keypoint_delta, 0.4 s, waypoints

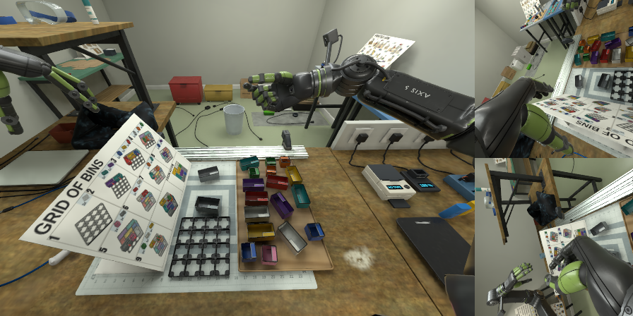R 32 131 386, -92 -23 -30, -37 71 59, 3, tips 15 34 124, 16 59 125, 6 44 74, -10 41 66, -22 39 60. L -350 155 278, 0 100 0, -69 0 -72, 96, tips 15 12 123, 21 -106 124, 4 -106 125, -13 -107 122, -28 -104 102. Base. Camera 542, 0 69 72, 100 0 0

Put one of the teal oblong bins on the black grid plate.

R508543495566390646547398627t500500500i499501500m500500500r500500501l501500500 L500500500 B500500500
